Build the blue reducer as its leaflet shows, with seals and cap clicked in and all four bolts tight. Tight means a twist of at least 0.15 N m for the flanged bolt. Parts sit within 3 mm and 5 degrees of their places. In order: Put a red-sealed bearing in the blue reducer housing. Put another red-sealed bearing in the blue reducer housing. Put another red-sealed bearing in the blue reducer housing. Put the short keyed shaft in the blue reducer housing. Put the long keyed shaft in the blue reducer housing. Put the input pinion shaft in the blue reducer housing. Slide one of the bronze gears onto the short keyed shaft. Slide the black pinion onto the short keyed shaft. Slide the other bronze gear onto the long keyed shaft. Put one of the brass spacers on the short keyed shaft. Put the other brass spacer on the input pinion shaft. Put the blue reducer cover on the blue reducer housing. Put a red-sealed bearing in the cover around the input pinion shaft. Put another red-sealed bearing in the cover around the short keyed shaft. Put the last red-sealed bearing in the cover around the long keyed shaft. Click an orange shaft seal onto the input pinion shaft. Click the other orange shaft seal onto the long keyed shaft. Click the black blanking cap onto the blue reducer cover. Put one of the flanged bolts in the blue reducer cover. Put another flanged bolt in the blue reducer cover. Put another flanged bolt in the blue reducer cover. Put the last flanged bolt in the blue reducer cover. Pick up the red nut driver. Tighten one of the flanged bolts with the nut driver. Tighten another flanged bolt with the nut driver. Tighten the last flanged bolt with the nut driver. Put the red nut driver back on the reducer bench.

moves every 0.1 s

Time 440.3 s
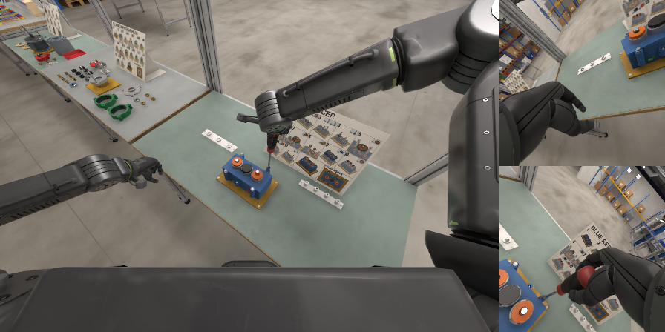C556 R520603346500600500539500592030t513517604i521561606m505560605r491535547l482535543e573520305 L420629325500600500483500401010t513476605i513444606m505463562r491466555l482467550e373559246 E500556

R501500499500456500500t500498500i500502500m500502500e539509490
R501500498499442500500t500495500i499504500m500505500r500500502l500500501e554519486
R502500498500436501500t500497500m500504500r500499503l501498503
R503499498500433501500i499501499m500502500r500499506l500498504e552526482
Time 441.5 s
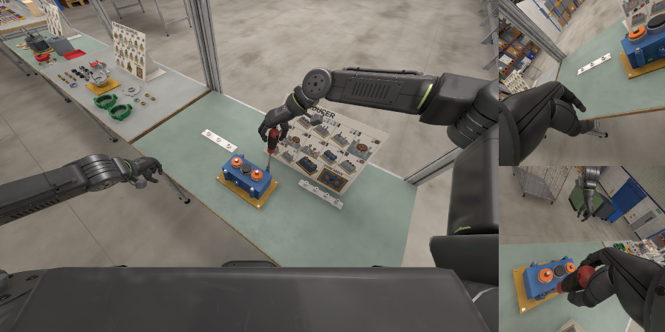C556 R521603347502600501400502495037t513515605i520564605m505564605r492533555l482533550e597544300 L420629325500600500483500401010t513476605i513444606m505463562r491466555l482467550e372559246 E500556

R499499498498432502500
R498499497499441502500t500505500i500496500m500495500e455506525
R498499497499459501500i500491500e465498517
R500499498500477500500t500505500i500496500m500495500e477492510
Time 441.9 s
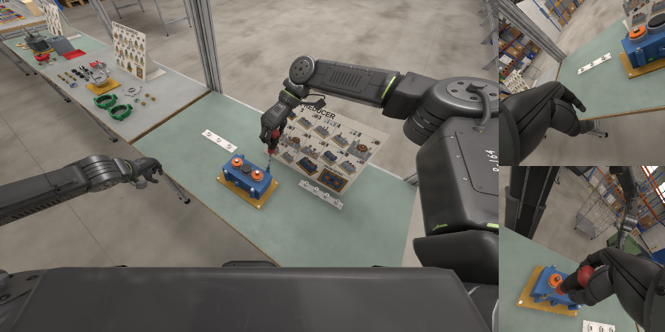C556 R520603346500600500421500439030t513517605i520560605m505560605r492533555l482533550e586549307 L420630325500600500483500401010t513476605i513444606m505463562r491466555l482467550e373559246 E500556

R501499498500488500500t499500500i500501500m500495500
R502499498500503500500t500501500i500499500m501500500e498491500
R502500499500527500500t500510498i499494499m500497499r500500499e518492491
R502500499500550499500t501520495i499490498m500493497r500500497l501500498
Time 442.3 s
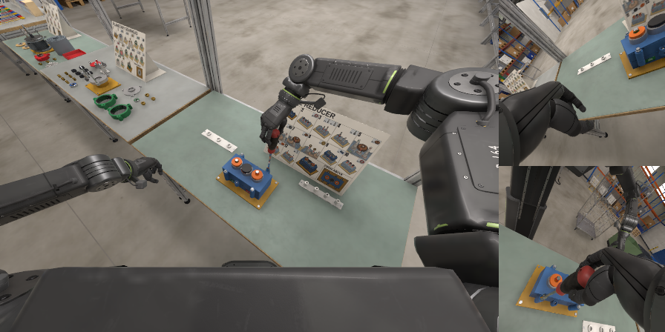C556 R520603346501600500415501447027t512519605i520559605m505558605r492533555l482533549e585545307 L420629325500600500483500401010t513476605i513444606m505463562r491466555l482467550e373559246 E500556

R502499499500564500500t502521494i499490498m500491497
R502499498501569500500t503522493i499489497m500490496e535473475
R501499498501569501500t504524492i499487497m499489496r500500498l500500498
R500499498501564502500t504525491i498487496r500500498e500442483
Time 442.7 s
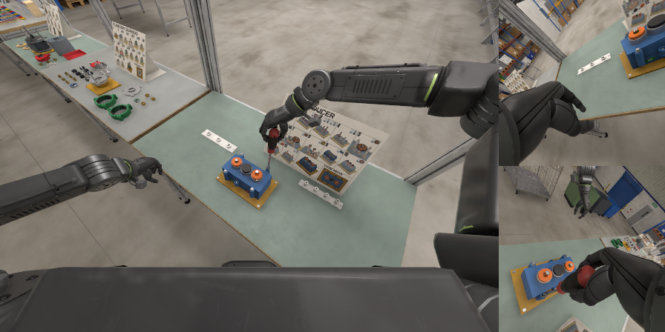C556 R520603347503600500402503520025t512520604i521559605m505557605r492533552l482533547e596537300 L420629325500600500483500401010t513476605i513444606m505463562r491466555l482467550e372559246 E500556

R499499498501553503500r500500498l500500498
R500498498501542502500i498486496m500489496r500500498l500501498
R501498498501535501500e459442493
R502499497500532500500t503524492r500501498l500501498e474468496
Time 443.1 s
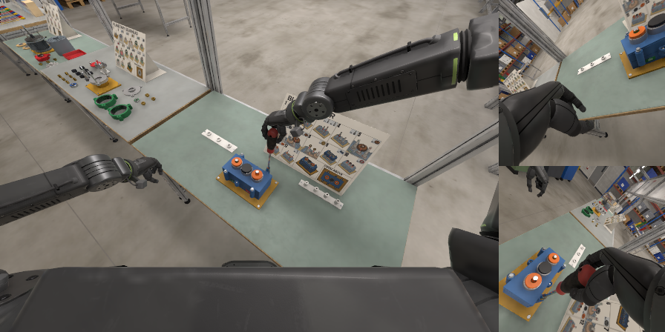C556 R521603347501600500423501564025t512521604i520559605m505557605r492533549l482534545e588517297 L420630325500600500483500401010t513476605i513444606m505463562r491466555l482467550e373559246 E500556

R501500496499540500500e503508503
R501500498500553501500e518538511
R502499501502565501500
R503498503504571501500r500501499
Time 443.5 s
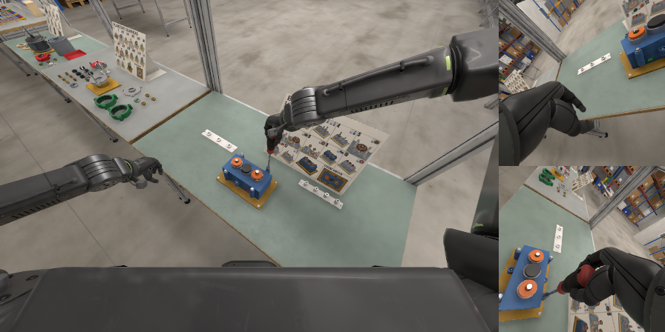C556 R520603346501600498471502596025t512521604i520559605m505557604r492534548l482535543e589522299 L420629325500600500483500401010t513476605i513444606m505463562r491466555l482467550e372559247 E500556

R501498502503572500500e460508523
R499499499502570499500e443492520
R498498498501553499500e448487513
R500498497501531498500
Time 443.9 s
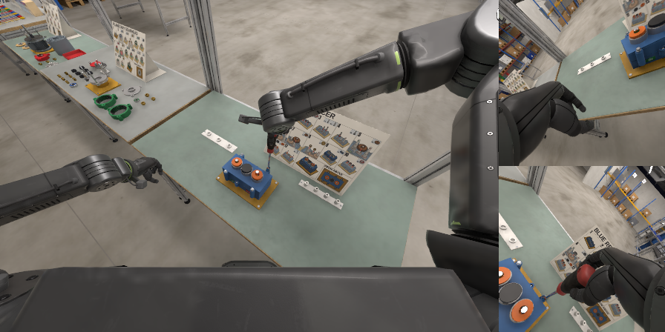C556 R521603346499600500540501592025t512521604i520559605m505557605r492535548l482535543e576521304 L421630325500600500483500401010t513476605i513444606m505463562r491466555l482467550e373559246 E500556

Rt505524492r500501499
R503499498
hold
R501499499500501500500
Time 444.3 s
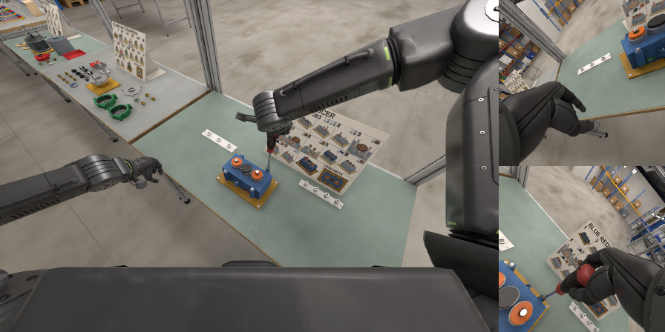C556 R521603346501600500546500589025t514521604i520559605m505557605r492536547l482535543e572520305 L420629325500600500483500401010t513476605i513444606m505463562r491466555l482467550e372559246 E500556

hold
R500499499500500500500t502515496i498491498m500494498
R501499498500497500500t500503500i500498500m500499500
R502499498500496500500t500499500i500501500m500501500
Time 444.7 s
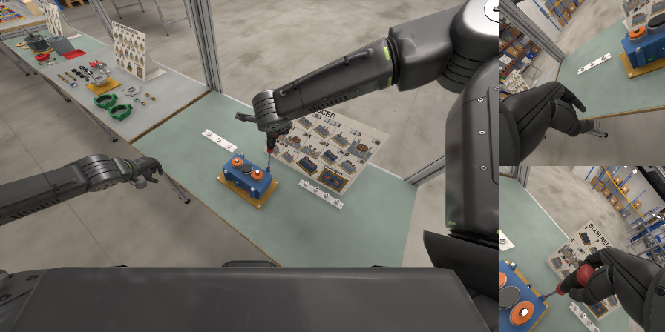C556 R521603346501600500545500589027t514519605i520560605m505557605r492536547l482535543e572520305 L420630325500600500483500401010t513476605i513444606m505463562r491466555l482467550e373559246 E500556

R502499498501494500500t500499500i500501500m500501500
R501500499500487500500t500499500i500502500m500502500
R501500499500469501500t500498500i500502500m500503500
R501500499499452501500t500495500i500504500m500505500r500500501l500500501e545511488
